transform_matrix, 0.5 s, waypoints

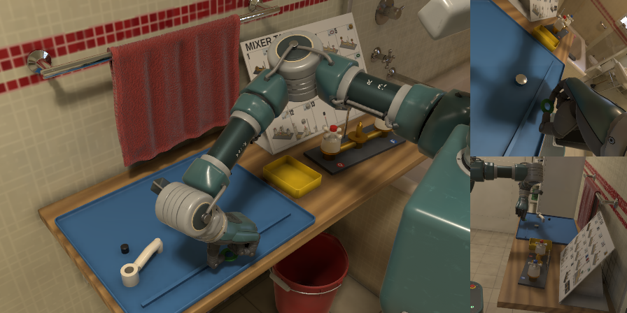R 413 -12 30, 0 0 -100, -22 -98 0, 16, tips 17 25 107, 17 68 108, 6 44 64, -10 42 57, -22 41 52. Base. Camera 49 486 698, 48 -67 -57, -81 -58 1
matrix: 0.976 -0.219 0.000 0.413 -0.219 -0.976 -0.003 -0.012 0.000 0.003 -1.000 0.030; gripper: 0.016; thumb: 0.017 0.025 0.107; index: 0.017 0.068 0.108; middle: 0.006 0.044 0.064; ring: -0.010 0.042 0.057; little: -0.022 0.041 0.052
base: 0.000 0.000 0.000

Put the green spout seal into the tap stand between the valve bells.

matrix: 0.978 -0.210 -0.001 0.411 -0.210 -0.978 -0.001 -0.063 0.000 0.001 -1.000 0.088; gripper: 0.001; thumb: 0.017 0.026 0.106; index: 0.018 0.064 0.106; little: -0.021 0.041 0.052
